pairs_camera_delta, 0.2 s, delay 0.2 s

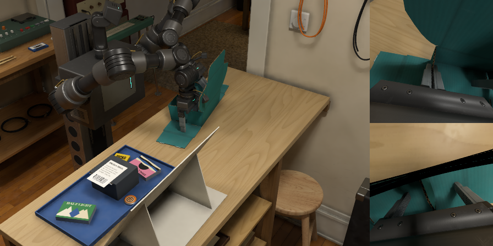R 19 -6 1813, 6 84 54, -43 51 -74, 110. L 108 -147 1945, 65 74 17, -40 52 -76, 3. Base. Camera 1879, -1 -83 -56

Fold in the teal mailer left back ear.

R: position x=+2 y=+9 z=+5 rotation rx=+0.0 ry=+1.3 rz=+0.8 grip=-1 | L: position x=+0 y=+5 z=+1 rotation rx=+0.4 ry=-0.2 rz=+1.1 grip=+2 | base forward=+0 left=+0 turn_left=+0.0
